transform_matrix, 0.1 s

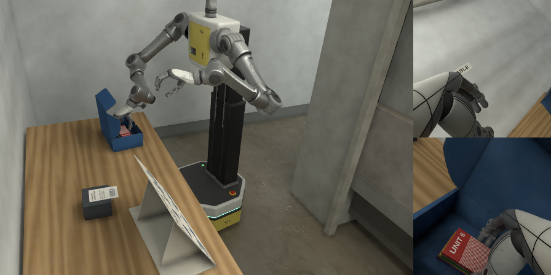R 596 -15 54, 0 0 -100, 100 -7 0, 54, tips 13 14 134, 26 83 135, 7 84 135, -11 47 60. L 544 399 440, 53 -37 -77, -63 44 -64, 34, tips 15 -26 134, 25 -76 136, 6 -76 135, -11 -76 131. Base. Camera 1156 1636 1009, -49 -71 -50, -84 54 5
right matrix: 0.071 0.997 0.003 0.596 0.997 -0.071 0.001 -0.015 0.001 0.003 -1.000 0.054; gripper: 0.054; thumb: 0.013 0.014 0.134; index: 0.026 0.083 0.135; middle: 0.007 0.084 0.135; ring: -0.011 0.047 0.060
left matrix: -0.571 -0.629 0.527 0.544 -0.821 0.438 -0.366 0.399 -0.001 -0.642 -0.767 0.440; gripper: 0.034; thumb: 0.015 -0.026 0.134; index: 0.025 -0.076 0.136; middle: 0.006 -0.076 0.135; ring: -0.011 -0.076 0.131
base: 0.000 0.000 0.000

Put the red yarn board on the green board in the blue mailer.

right matrix: 0.070 0.998 0.004 0.593 0.998 -0.070 0.001 -0.015 0.002 0.004 -1.000 0.084; gripper: 0.057; thumb: 0.012 0.012 0.134; index: 0.026 0.087 0.135; middle: 0.007 0.087 0.135; ring: -0.011 0.046 0.061
left thumb: 0.015 -0.027 0.134
